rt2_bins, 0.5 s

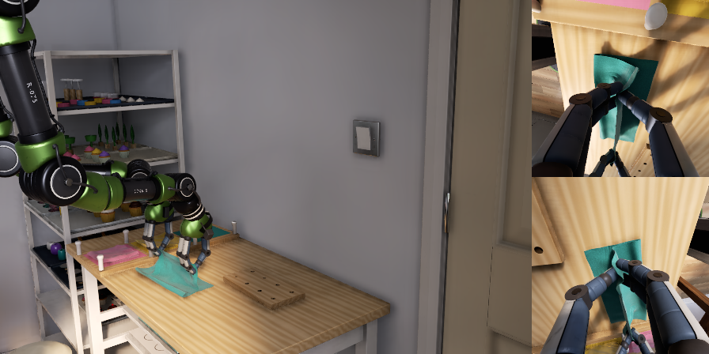R 506 -104 847, -15 5 -99, -99 -2 15, 0, tips 0 -8 146, 12 3 148, -12 3 148. L 494 76 849, -14 -7 -99, 99 9 -15, 0, tips 0 5 147, 12 -5 148, -12 -6 147. Base. Camera -136 -1302 1383, 59 78 -21, 80 -61 -3

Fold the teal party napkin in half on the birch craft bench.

0 102 128 148 128 113 128 255 128 128 128 128 128 128 128 128 128 103 128 148 129 114 129 255 128 128 128 128 128 128 128 128 128 128 128 128
